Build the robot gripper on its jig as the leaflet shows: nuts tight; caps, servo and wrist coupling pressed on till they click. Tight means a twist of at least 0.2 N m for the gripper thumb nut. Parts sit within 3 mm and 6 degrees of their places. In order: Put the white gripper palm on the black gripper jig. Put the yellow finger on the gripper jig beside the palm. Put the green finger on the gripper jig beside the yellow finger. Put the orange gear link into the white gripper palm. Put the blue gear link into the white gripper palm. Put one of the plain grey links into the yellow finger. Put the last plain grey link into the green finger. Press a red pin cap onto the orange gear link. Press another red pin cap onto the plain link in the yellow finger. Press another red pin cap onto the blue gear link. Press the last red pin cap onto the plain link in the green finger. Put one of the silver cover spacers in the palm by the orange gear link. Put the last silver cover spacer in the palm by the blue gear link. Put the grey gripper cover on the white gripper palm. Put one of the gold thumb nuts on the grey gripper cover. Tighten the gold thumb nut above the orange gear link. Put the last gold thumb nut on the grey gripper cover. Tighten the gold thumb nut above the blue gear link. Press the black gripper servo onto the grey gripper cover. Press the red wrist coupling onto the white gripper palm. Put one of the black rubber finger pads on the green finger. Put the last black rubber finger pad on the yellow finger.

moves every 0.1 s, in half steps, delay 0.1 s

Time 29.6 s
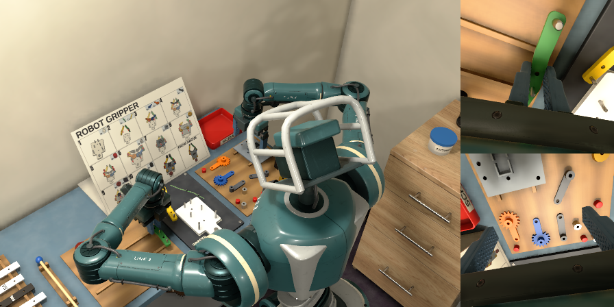C545 R528812579500600500567500426110e603757573 L456832508500600501563500578017e431771437

L545480589500480500500
L548496595500478500500
L547500593500478500500
L546502596500476500500
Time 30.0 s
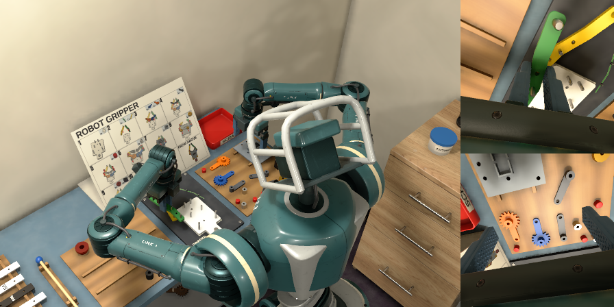C545 R528812579500600500567500426110e603757573 L465827525500600500553500585017e437769455

L546508596501476501500
L547524591501478501500
L540540578503482500500
L524548549503488500500
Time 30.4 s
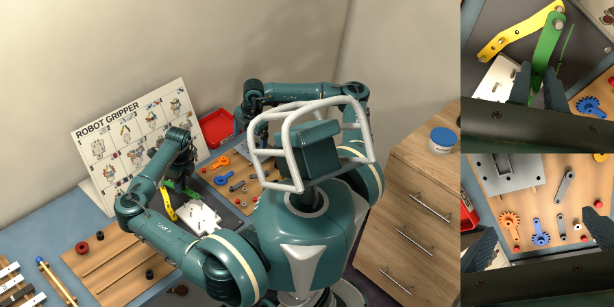C545 R528812579500600500567500426110e603757573 L475829545500600499538501593017e451770474

L506544519501494501500
L497528503
hold
hold
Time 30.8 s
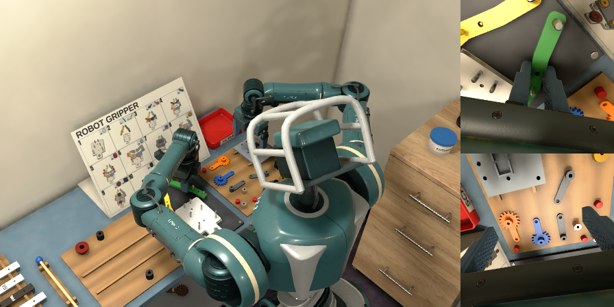C545 R528812579500600500567500426110e603757573 L478837551500600500533500595017e458774479

hold
L500502500501498499500
L501504499
L501514499
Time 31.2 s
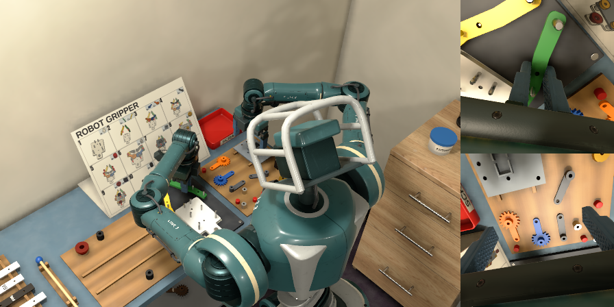C545 R528812579500600500567500426110e603757573 L477837551500600500532500595017e458774479

L500520500
hold
L500506500
hold
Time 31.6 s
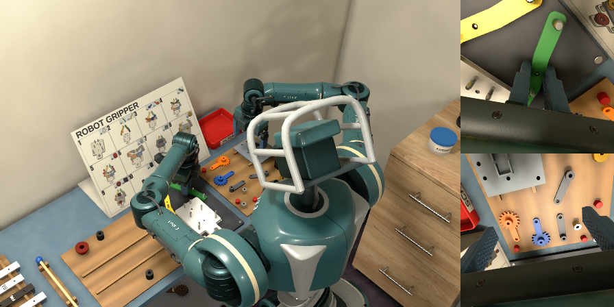C545 R528812579500600500567500426110e603757573 L478840551500600500532500595017e458776479

hold
L500504500500500500515
L500504500500500500509
hold
hold
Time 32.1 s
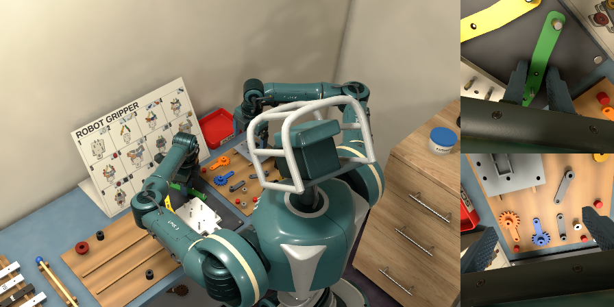C545 R528812579500600500567500426110e603757573 L478840552500600501532499595026e458776479

L499490499
L499472499
R494504500501500499490 L500442500
R480512499 L499414499
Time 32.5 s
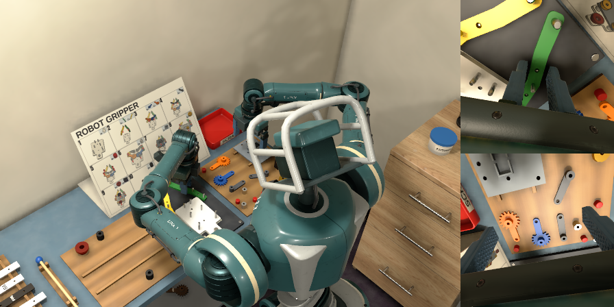C545 R528812579500600500567500426110e603757573 L477836551500600500532500595026e457774479

R459524500500500500471 L489404488499500501504
R438536504 L471414469
R422548505500500500461 L451440447
R419554505 L431468430
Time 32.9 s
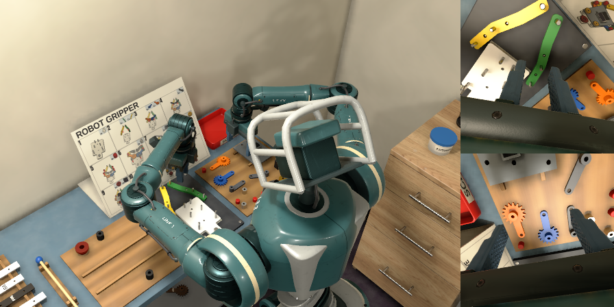C545 R518818579500600500567500426078e595759574 L474818547499600500532500595030e453765477

R423560503500500500460 L423490418499500499505
R432566503501500501464 L422496417
R449564501501500501500 L425498417500500500503
R473550501 L425498417500498500500
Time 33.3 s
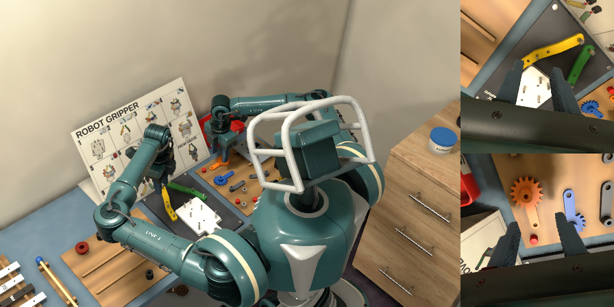C545 R503831580501600500567499426042e578764573 L458815530500600500532500595038e439764460

R490530501 L426500418499498499504
R497512500 L426502421
L425502420500500500504
L423498418
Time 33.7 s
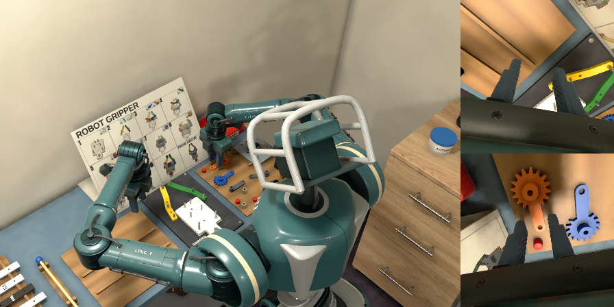C545 R501836580500600500567500426028e574768572 L442815513500600500531500595046e431764441

L423496418499498501503
L426498418
L426502418499500499503
L425504420499500499500
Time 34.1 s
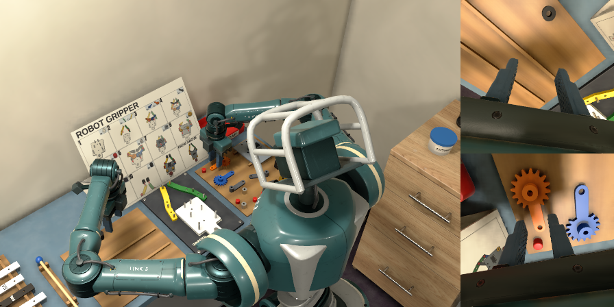C545 R501836580500600500567500426028e574768572 L427815496500600500530500595052e428763422

L436510434
L458520455
L478522477
L490514490
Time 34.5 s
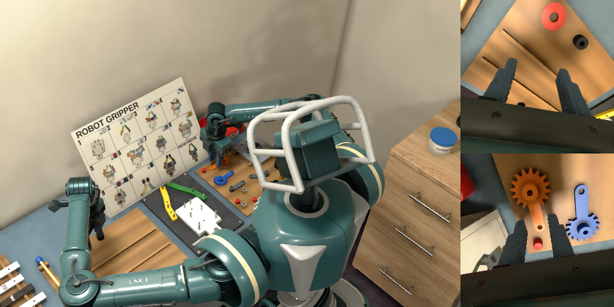C545 R501836580500600500567500426028e574768572 L415818483500600500530500595052e429764410

hold
hold
hold
R500510500
R500520497
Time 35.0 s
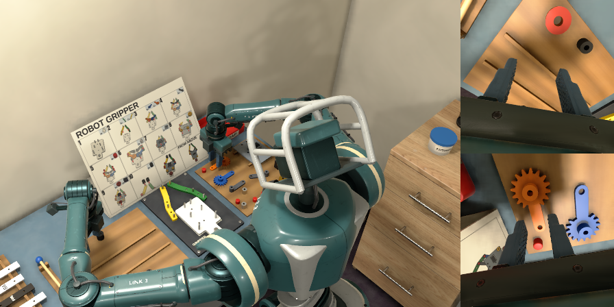C545 R501836580500600500567500426028e574768572 L415819483500600500530500595052e429764409

R500524497
R500520500
R500514500
hold
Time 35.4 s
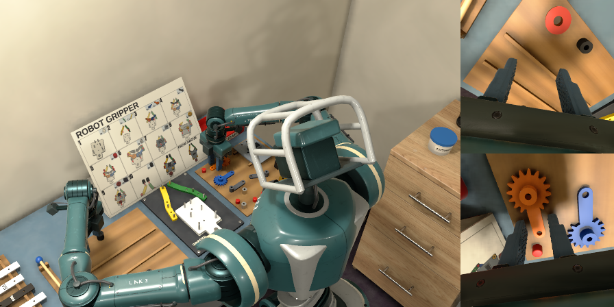C545 R501841580500600500567500426028e574770571 L415819483500600500530500595052e429764409

hold
R500500500500500500480
hold
hold
